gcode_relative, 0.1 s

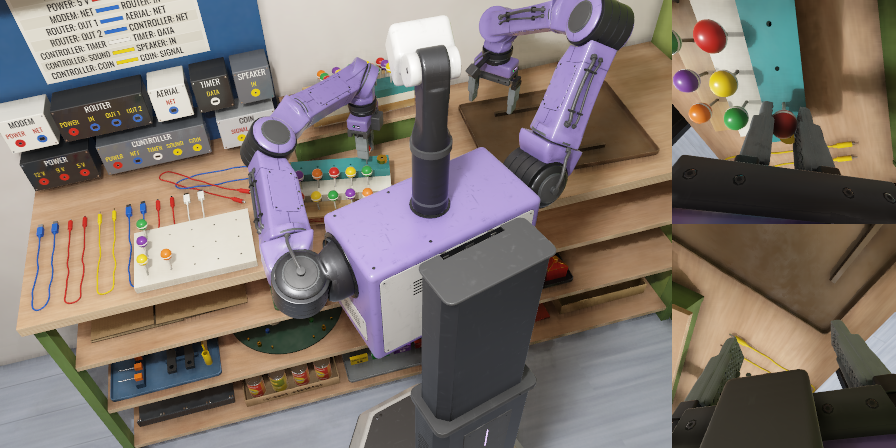R 440 -440 171, 0 0 -100, -90 -44 0, 94. L 504 -110 122, -1 1 -100, 68 -73 -1, 24. Base. Camera -591 426 1159, 64 -25 -73, -46 -89 -9

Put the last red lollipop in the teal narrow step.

T1 G91 G1 X0.0 Y0.0 Z0.0 A0.0 B0.0 C0.0 S94.0
T2 G91 G1 X0.0 Y0.0 Z0.0 A0.0 B0.0 C0.0 S38.3
